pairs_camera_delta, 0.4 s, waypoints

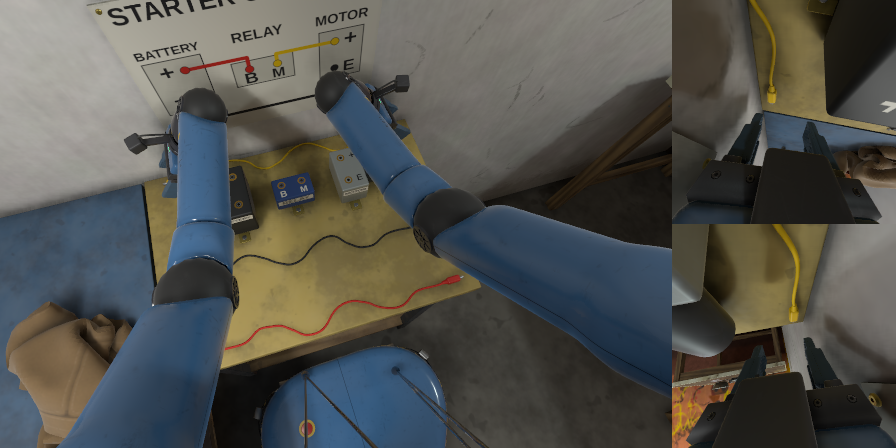R 135 -228 858, 61 1 80, -38 -87 30, 55. L -344 -94 793, -56 40 72, 24 92 -33, 59. Base. Camera 767, 2 -39 -92

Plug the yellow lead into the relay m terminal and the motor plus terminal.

R: position x=+0 y=+2 z=+4 | L: position x=+0 y=+2 z=+4 | base forward=+0 left=+0 turn_left=+0.0
